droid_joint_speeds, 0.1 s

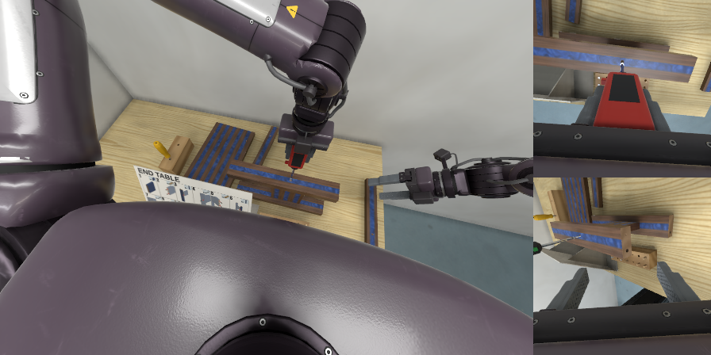R joints 96 87 -112 113 -54 34 -60, 384 -256 304, 0 71 -71, 0 -71 -71, 86. L joints 126 12 -113 113 -63 26 12, 384 -3 386, 0 0 -100, 4 -100 0, 42. Torso joints 822. Base. Camera 115 13 791, 42 11 -90, 25 -97 0

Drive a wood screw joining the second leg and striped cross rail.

[0.00, -0.01, 0.00, -0.01, 0.00, 0.00, 0.00, 0.22, -0.07, -0.02, -0.04, -0.01, 0.03, -0.07, 0.00, 0.71, 0.000, 0.000, 0.000, 0.00]
